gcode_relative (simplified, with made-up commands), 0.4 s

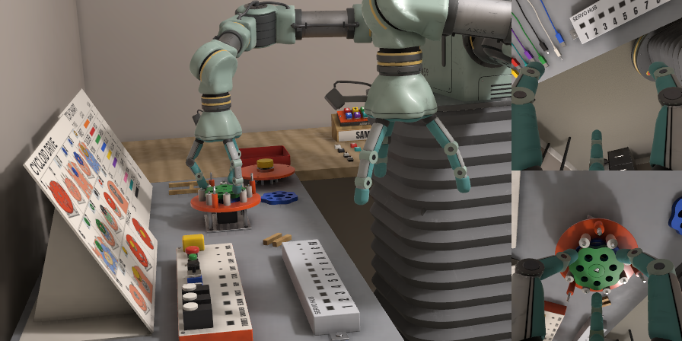R 537 -75 87, 0 0 -100, -98 20 0, 75, tips 0 -38 147, 33 19 147, -53 31 147. L 378 509 209, 0 0 -100, 0 -100 0, 142, tips 0 82 147, 71 -41 147, -71 -41 147. Base. Camera 780 1525 494, -19 -95 -23, -98 21 -6

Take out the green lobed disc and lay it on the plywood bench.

T1 G91 G1 X0.0 Y0.0 Z0.0 A0.0 B0.0 C0.0 S70.1
T1 M100 (thumb) 0.0 4.9 0.0
T1 M100 (index) -3.8 -3.0 -0.1
T1 M100 (middle) 3.0 -2.0 0.1
